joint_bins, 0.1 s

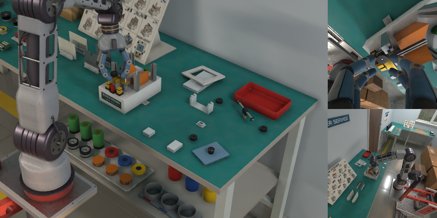R joints -14 4 115 -11 72 51, 686 47 116, -14 -22 -97, 84 -54 1, 31, tips 19 -23 147, 18 24 146, -18 23 146, -18 -23 147. Torso joints 155. Base. Camera -389 -1053 1100, 62 51 -59, 64 -76 2

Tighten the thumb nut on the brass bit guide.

127 127 130 125 125 116 64 128 128 128 128 128 128 128 128 128 128 128 128 128 128 128 128
